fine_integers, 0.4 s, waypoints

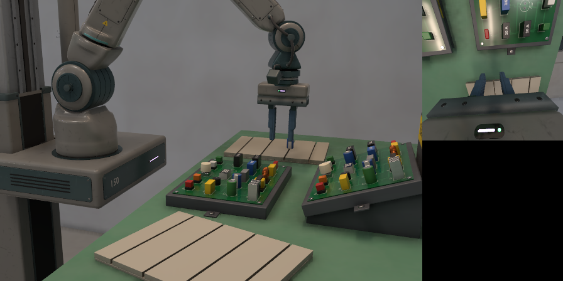R 507 121 79, 0 0 -100, -100 -1 0, 32. Camera 699 -937 327, -32 92 -24, 94 33 1
50652,12115,7921,22325,-22069,-70,3171

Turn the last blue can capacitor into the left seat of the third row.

50455,26130,6498,22417,-21975,-67,3171
